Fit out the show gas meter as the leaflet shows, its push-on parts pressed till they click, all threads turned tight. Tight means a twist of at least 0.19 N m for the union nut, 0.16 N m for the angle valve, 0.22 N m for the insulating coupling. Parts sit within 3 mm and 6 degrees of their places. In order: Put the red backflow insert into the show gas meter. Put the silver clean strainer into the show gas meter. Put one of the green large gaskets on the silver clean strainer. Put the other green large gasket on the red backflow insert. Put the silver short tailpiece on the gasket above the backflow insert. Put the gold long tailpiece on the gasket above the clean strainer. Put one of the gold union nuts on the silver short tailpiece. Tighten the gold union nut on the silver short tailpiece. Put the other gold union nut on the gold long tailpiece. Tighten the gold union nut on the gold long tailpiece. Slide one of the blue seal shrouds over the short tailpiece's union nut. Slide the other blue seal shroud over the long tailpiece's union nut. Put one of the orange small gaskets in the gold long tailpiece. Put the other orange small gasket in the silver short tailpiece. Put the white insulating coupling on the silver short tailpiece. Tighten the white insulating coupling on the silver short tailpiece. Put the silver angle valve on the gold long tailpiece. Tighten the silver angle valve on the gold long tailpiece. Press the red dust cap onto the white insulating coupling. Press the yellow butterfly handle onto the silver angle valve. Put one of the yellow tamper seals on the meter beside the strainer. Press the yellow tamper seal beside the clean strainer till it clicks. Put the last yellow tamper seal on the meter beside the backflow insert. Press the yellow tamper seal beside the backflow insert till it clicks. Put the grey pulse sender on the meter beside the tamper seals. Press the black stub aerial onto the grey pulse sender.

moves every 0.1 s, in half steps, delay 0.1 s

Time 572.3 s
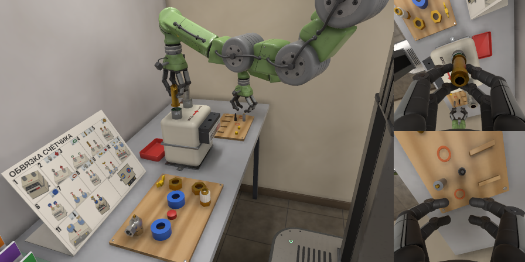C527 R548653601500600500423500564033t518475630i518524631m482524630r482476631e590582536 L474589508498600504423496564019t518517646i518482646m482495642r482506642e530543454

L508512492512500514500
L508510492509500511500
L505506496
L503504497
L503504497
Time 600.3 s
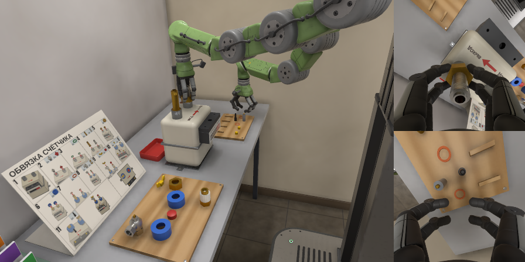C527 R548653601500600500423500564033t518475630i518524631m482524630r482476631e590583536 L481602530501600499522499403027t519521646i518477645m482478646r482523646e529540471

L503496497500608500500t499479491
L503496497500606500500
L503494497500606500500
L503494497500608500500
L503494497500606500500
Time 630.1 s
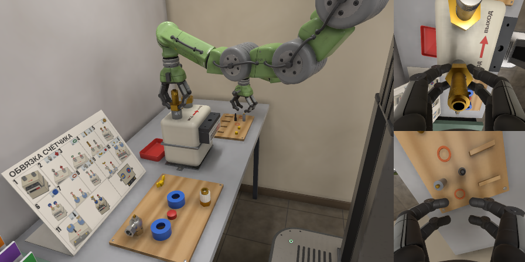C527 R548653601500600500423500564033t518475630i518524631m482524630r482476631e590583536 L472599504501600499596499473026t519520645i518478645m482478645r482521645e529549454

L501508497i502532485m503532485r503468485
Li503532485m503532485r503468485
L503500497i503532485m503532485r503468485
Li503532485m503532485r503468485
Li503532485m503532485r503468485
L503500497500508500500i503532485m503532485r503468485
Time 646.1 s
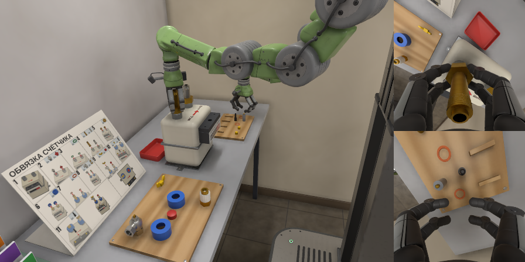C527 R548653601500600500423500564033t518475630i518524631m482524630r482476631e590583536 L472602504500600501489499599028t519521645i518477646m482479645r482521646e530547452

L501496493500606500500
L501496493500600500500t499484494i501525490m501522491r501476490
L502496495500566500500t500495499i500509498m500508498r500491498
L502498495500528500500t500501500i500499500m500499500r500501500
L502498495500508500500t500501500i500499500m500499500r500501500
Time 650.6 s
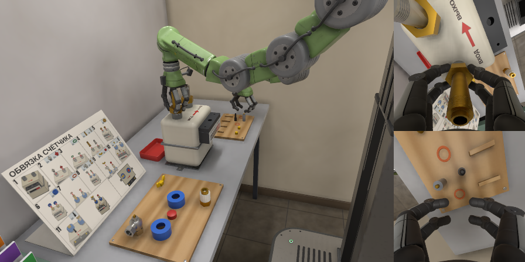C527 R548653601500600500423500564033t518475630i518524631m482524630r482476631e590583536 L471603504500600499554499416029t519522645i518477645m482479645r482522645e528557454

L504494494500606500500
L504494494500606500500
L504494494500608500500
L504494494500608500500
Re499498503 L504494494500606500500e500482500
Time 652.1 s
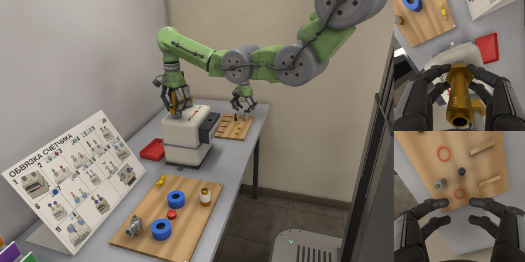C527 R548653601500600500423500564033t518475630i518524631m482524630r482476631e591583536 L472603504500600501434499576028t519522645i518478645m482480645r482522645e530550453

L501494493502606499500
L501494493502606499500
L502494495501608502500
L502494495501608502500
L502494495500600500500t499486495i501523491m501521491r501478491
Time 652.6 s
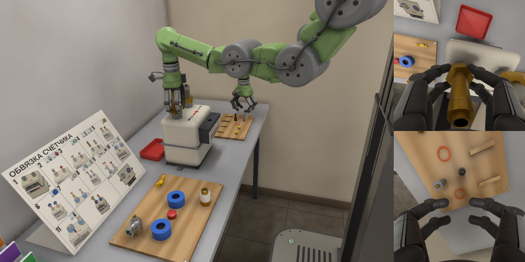C527 R548653601500600500423500564033t518475630i518524631m482524630r482476631e590583536 L472603504501600501528499596028t519522645i518478645m482480645r482522645e530546452

L500494496500566500500t500495499i500508498m500507498r500492498
L502494495500530500500t500501500i500499500m500499500r500501500
Lt500501500i500499500m500499500r500501500
L503496497500494500500t500501500i500499500m500498500r500501500
L503496497500456500500t500502500i500499500m500498500r500501500
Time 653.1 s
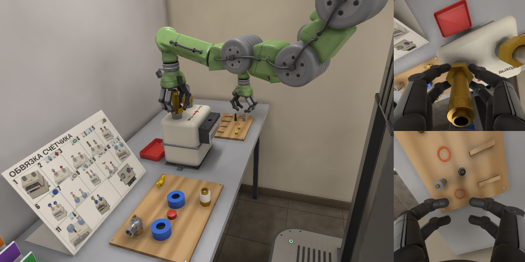C527 R548653601500600500423500564033t518475630i518524631m482524630r482476631e590583536 L472603504501600501572499570032t520524646i518475646m482478646r482524645e529543452

L501496497500416500500t500505500i500495500m500493500r500505500
L501500497500396500500t499508500i500493500m500490500r500507500
L501500497500392500500t499508500r500506500
L503500497500392500500m500496501r500504501
L503498497500394500500t500501501i500498501
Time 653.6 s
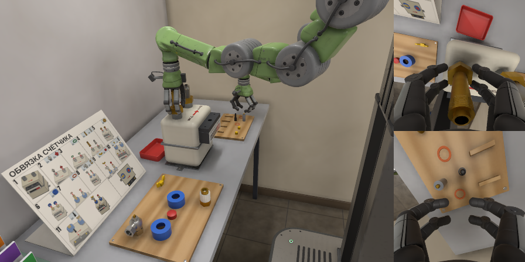C527 R548653601500600500423500564033t518475630i518524631m482524630r482476631e590583536 L472603504501600501507499600047t519532646i518469646m482469646r482530646e529547452

L503498497500394500500t500499501
L501498497500394500500
L501498497500394500500t500499500
L501498497500392500500
L503498497500394500500
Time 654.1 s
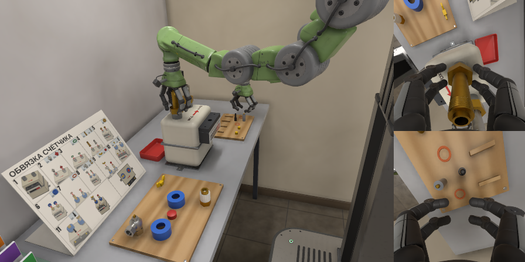C527 R548653601500600500423500564033t518475630i518524631m482524630r482476631e590583536 L472602504499600501419499559050t519533647i518467647m482468647r482532647e530551453

L503498497500394500500
L501498497500392500500
L501498497500392500500
L501498497500394500500
L501498497500394500500
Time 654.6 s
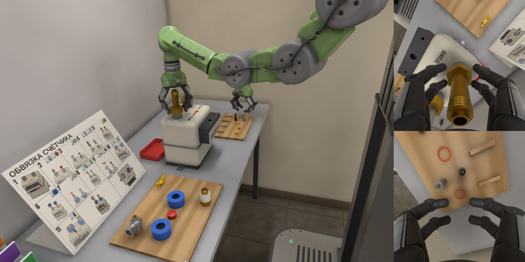C527 R548653601500600500423500564033t518475630i518524631m482524630r482476631e590583536 L472603504499600500407499463049t519533647i518467647m482468647r482532647e529554453

L501498497500394500500
L501498497500394500500
L503498497500392500500
L502498495500392500500
L501498497501394502500
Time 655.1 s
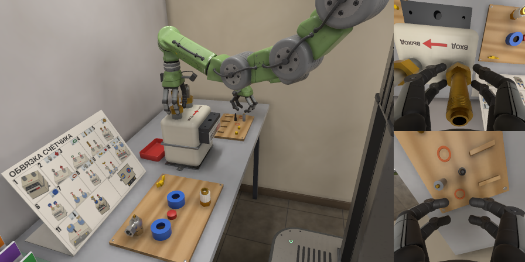C527 R548653601500600500423500564033t518475630i518524631m482524630r482476631e590583536 L472603504500600498481498402049t519533647i518467647m482468647r482532647e529556454

L501498497501394502500
L501498497502394499500
L500498496502392499500t500497500i500503500m500503500r500497500
L502498495500394500500t500491500i500509500m500509500r500492500
L503498497500402500500t500488500i500513500m500512500r500488500
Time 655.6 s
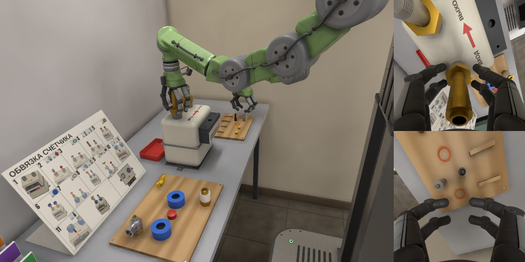C527 R548653601500600500423500564033t518475630i518524631m482524630r482476631e590583536 L472602504501600499573499432048t519532647i518468647m482468647r482532647e528557454

L503498497500438500500t500497500i500502500m500502500r500498500
L501498497500476500500t500496498i500509497m500507497r500492498
Lt500488495i500521492m500520492r500481493
Lt500479490i500533484m500532485r500469485
Lt500482493i500529487m500526489r500474488
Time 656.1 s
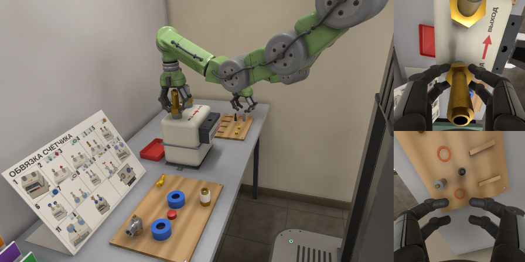C527 R548653601500600500423500564033t518475630i518524631m482524630r482476631e590583536 L471603504501600499596498474031t519523646i518476646m482478645r482522646e527557455

Lt499487495i500523490m500520492r500479491
L503496497501508502500t499484494i500528488m500524490r500474489
L503496497501544502500t499481493i500531486m500528488r500471487
L503496497500582500500t500484494i500528488m500524490r500475489
L503496497500598500500t500488495i500523491m500520492r500480492
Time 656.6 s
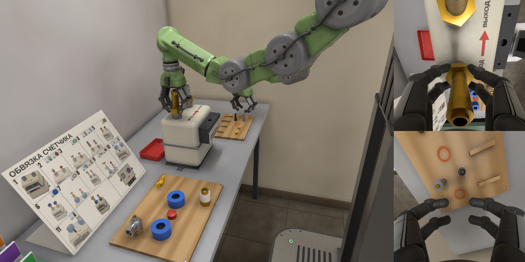C527 R548653601500600500423500564033t518475630i518524631m482524630r482476631e590583536 L471603504500600499588499453028t519521645i518477646m482479645r482521645e528558454

L503496497500600500500t500485494i500526489m500523490r500476490
L505496496500602500500t499483493i500530487m500526488r500473488
L505496496500602500500t499482492i500531485m500528487r500471486
L505496496500602500500i500531486r500471487
L505496496500602500500
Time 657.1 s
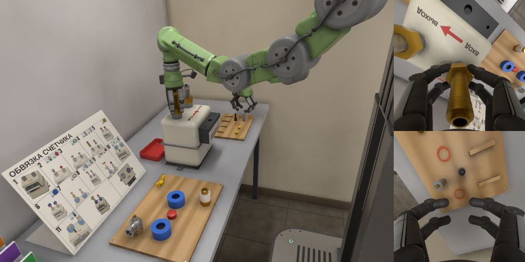C527 R548653601500600500423500564033t518475630i518524631m482524630r482476631e590583536 L471603504499600499513499401028t519521645i518477645m482479645r482521645e528557454

L504496494500600500500
L504494494499600498500
L504496494499602498500
L506496493500602500500
Re499498503 L506494493500602500500e501484497
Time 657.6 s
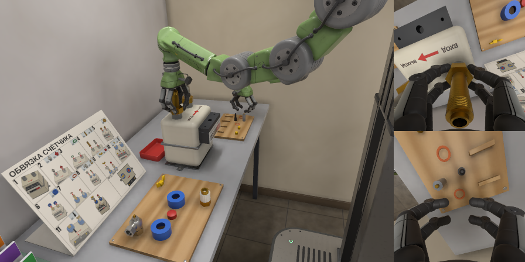C527 R548653601500600500423500564033t518475630i518524631m482524630r482476631e591583536 L471603505499600500427499432028t519521645i518477646m482479645r482521645e529555454

L504494494500602500500e497484499
L503496492500600500500
L503494492500600500500
L503494492500600500500
L503496492500602500500
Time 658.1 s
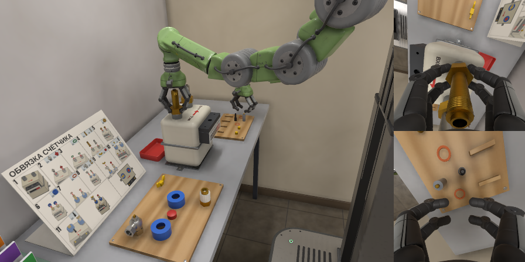C527 R548653601500600500423500564033t518475630i518524631m482524630r482476631e591583536 L472603505499600501402499519028t519522645i518478645m482480645r482522645e530553453

L501494493501602502500
L501494493500602500500
L501494493500600500500
L501494493500596500500
Re495498504 L501494493501574502500e498478501
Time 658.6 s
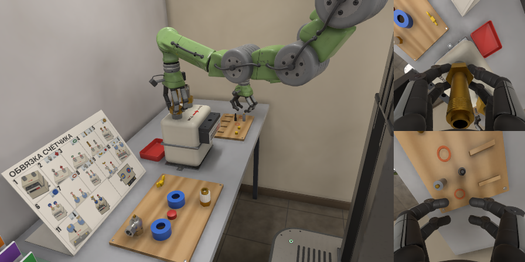C527 R548653601500600500423500564033t518475630i518524631m482524630r482476631e591583536 L472603504500600501458499591028t519522645i518478645m482480645r482522645e530550452

L501494493501550502500
L500494496500538500500m500526488r500470486
L500494496500534500500
L500494496501522502500
L500494496t498482493m500524489r500467485
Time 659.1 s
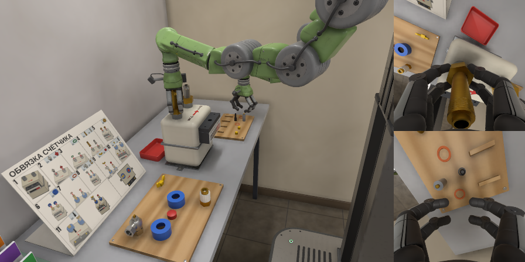C527 R548653601500600500423500564033t518475630i518524631m482524630r482476631e590583536 L472603504501600501497499600028t520522645i518477645m482482645r482524645e530547452

L501498497500496500500
hold
hold
L501498497500506500500
hold
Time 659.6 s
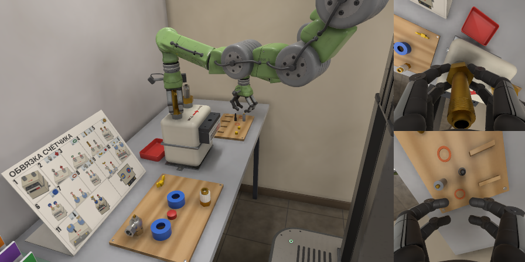C527 R548653601500600500423500564033t518475630i518524631m482524630r482476631e590583536 L472603504501600501494499600028t520522645i518477645m482482645r482524645e530547452

Lt499491497i500516494m500512495r500482494
L503496497t500501500i500501500m500501500r500499500
Li500499500m500499500r500501500
Lt500502500i500499500m500499500r500501500
L501486497t499500500i500501500
L501466497i500500499
L500438496t499507500i500493500m500491500r500506500
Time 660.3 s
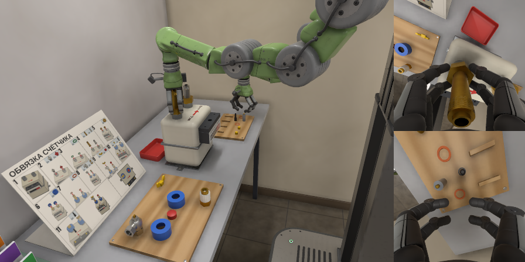C527 R548653601500600500423500564033t518475630i518524631m482524630r482476631e590583536 L472602504501600501496499600034t520525645i518475646m482479645r482526646e529546452

L500414496t499515501i500485500m500482501r500513500
L502404490500498500500t499515501i500485501m500481501r500514501
L501402482500494500500m500487501
L501420471499490498500
L500448459499486498500
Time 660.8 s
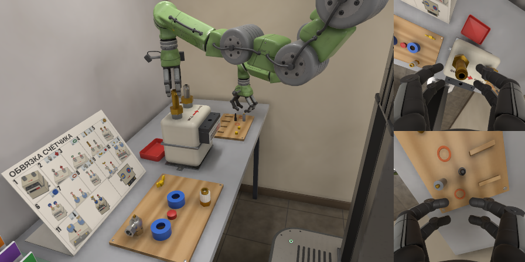C527 R548653601500600500423500564033t518475630i518524631m482524630r482476631e590583536 L472581503500600502494498600062t519539646i518461646m482461646r482539647e529535452

L500484442497484499500t500501500
L500514422497480499500
L500540411499476498500
L502562410499474498500
L502576415497474499500
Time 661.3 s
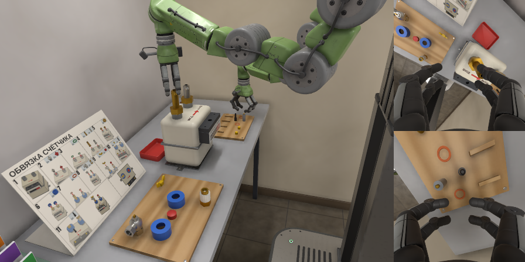C527 R548653601500600500423500564033t518475630i518524631m482524630r482476631e590583536 L471578487500600502478498597065t519541646i518459646m482460647r482540647e532537442

L501580419497474499500
L501582424497474499500
L502586426498472501500
L503586428498472501500
L501588430500474500500
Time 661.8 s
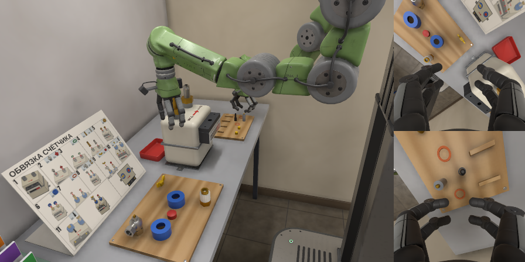C527 R548653601500600500423500564033t518475630i518524631m482524630r482476631e590583536 L471600465500600501454499589065t519541646i518459646m482460647r482540647e538554430

L500590433500474500500
L502592432498474501500
L502590436498474501500
L501592439499474503500
L501590445499478503500
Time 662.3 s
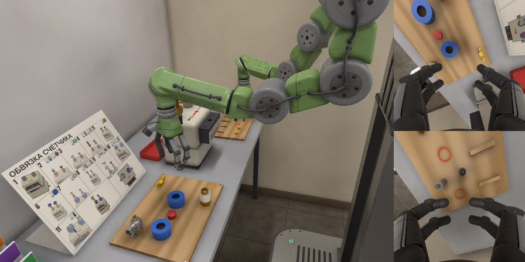C527 R548653601500600500423500564033t518475630i518524631m482524630r482476631e590583536 L471625448501600500434500575065t519541646i518459646m482460647r482540647e544568422

L504584451501484502500
L503570464
L502552480
L501532491
hold
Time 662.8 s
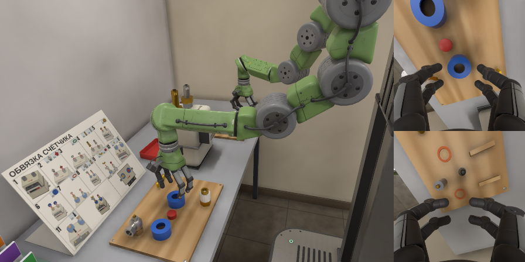C527 R548653601500600500423500564033t518475630i518524631m482524630r482476631e590583536 L471646437500600500425500566065t519541646i518459646m482460647r482540647e546576418

hold
hold
hold
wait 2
L500502500
hold
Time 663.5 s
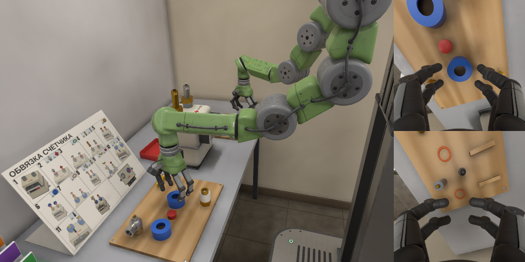C527 R548653601500600500423500564033t518475630i518524631m482524630r482476631e590583536 L471647437500600500425500566065t519541646i518459646m482460647r482540647e546576418

hold
hold
L501514497500496500500
L499530498499494498500
L499532498
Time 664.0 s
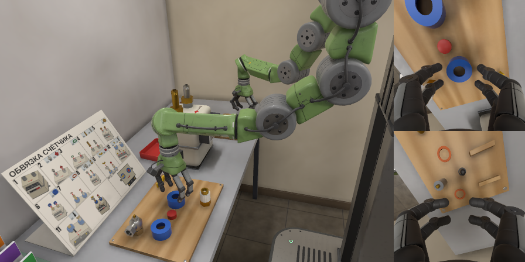C527 R548653601500600500423500564033t518475630i518524631m482524630r482476631e590583536 L471649437500600500424500565065t519541646i518459646m482460647r482540647e546576418

L501526497
L501518497
L502514499t500497500i500503500m500503500r500497500
L502508499t500492500i500508500m500508500r500492500
L502506499t500488500i500512500m500512500r500488500
